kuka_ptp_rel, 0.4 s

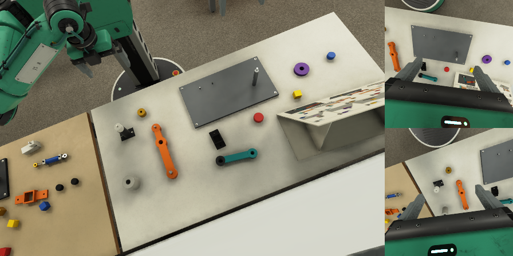R joints 95 4 -63 102 102 -115 103, 417 74 318, 0 0 -100, 0 100 0, 110. L joints 30 116 -9 113 124 -98 23, 362 505 352, 3 -9 -100, -8 99 -9, 110. Torso joints 562. Camera 899 310 891, -36 -5 -93, 23 96 -14

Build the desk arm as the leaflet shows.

R: PTP_REL {A1 -0.09, A2 0.06, A3 -0.04, A4 0.11, A5 -0.06, A6 0.05, A7 0.01}
L: PTP_REL {A1 10.58, A2 -9.60, A3 -13.64, A4 -3.13, A5 -4.53, A6 1.34, A7 4.33}
SET_torso({t1 0.9})
